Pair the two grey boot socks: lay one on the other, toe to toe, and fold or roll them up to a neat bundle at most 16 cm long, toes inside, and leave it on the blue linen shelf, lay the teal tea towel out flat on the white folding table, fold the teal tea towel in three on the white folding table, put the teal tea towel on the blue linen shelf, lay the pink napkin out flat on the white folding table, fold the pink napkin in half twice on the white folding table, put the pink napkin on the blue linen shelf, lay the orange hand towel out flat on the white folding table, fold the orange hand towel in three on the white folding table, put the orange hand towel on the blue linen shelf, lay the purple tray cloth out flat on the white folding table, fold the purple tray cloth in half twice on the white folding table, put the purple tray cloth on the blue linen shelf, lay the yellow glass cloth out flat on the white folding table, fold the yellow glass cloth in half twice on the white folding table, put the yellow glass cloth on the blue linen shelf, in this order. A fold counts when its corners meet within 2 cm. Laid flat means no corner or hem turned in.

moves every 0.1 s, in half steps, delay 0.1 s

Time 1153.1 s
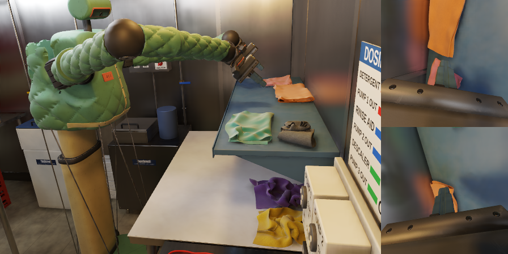C520 R571571568572568487433573512000e444509485 L584567641569570482433572518000e509552770

R470486464500504503500 L462474507498500499500
R474494462500504506500 L458472506
R474498459502502507500e482502487 L451470503500502500500
R472496455502502507500 L445466500502504501500
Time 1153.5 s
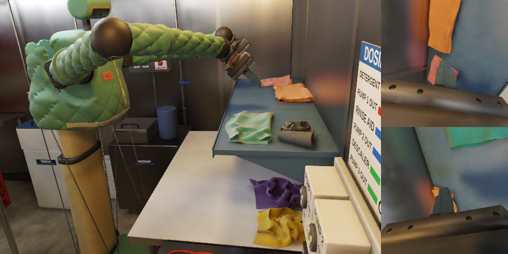C520 R564568560569570485431571515000e437507480 L576562643570569481433572517000e507550773

R470494456502504507500 L436460495502504501500
R471490457502504507500 L433456493500504500500
R476492461502502510500e495508496 L430462493500504500500e503484497
R480496462502502510500 L430466496500504500500
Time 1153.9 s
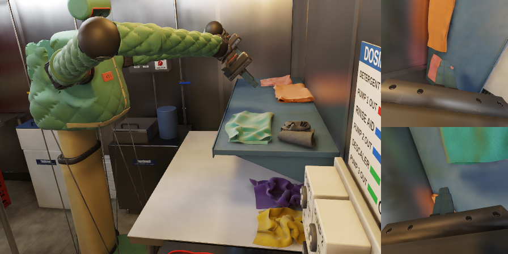C520 R559568551565574484428567517000e430506475 L563555642569570479433572520000e506547774

R482498469502502507500 L440472496500504500500
R485498471500502506500e495502496 L453474497500504500500
R490496478502502504500 L466478497
R493494489500502503500 L476484498
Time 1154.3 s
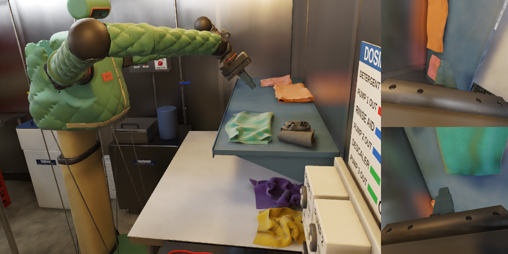C520 R555568543560578484424562519000e425506472 L550549642569569477434572522000e506543775

R495496496 L486492498
L493496499500502500500
hold
hold
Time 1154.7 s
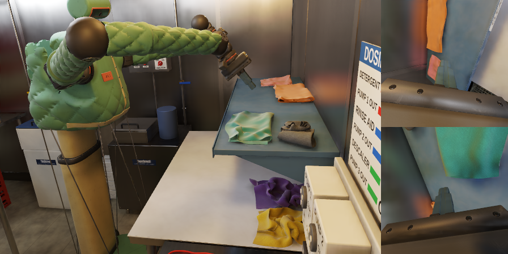C520 R555567542559579484424561520000e424506471 L548547641568569477434572522000e506542775

R494496495
R492496488
R491496477
R489494467
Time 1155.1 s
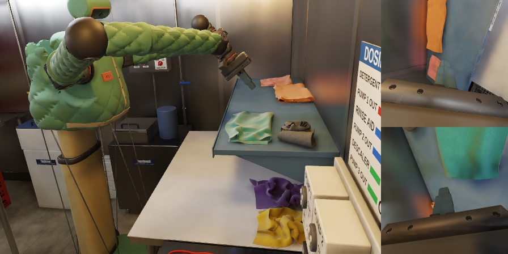C520 R554567541559579484424561520000e423506471 L548547642568569477434572522000e506542775

R486496454501502498500
R484498447500502497500e479512485
R485500437500502497500
R485498435
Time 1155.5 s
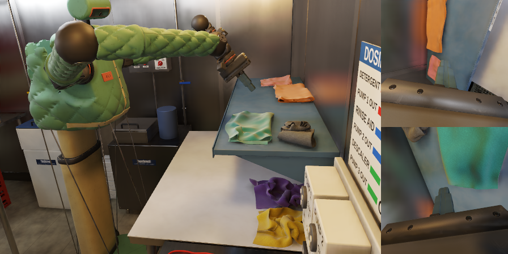C520 R552567532560578484424562520000e417508467 L548547641568569477434572522000e506542775

R482500429
R479498427500502497500e466516481
R478498424
R478496424498502499500
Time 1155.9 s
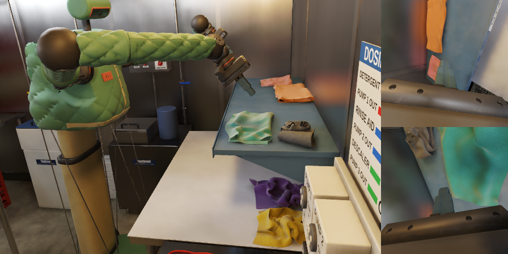C520 R549567517561578483425563521000e407511461 L548547641568569477434572522000e506542775

R481498426
R485500435500502497500e478514489
R488500437
R488500434
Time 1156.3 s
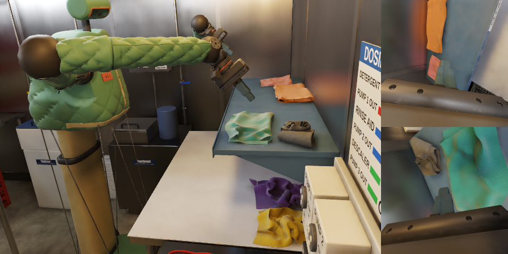C520 R546568501561577482426564522000e397514457 L547547641568569477434572522000e506542775

R488504437
R489504438
R489508438e493510496
R489516436
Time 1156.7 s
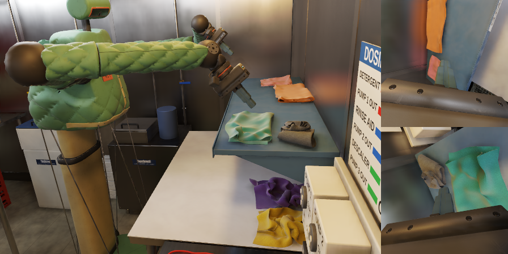C520 R544569486562577482427564522000e390518454 L547547641568569477434572522000e506542775

R492516441
R495514441
R499516449
R498520459
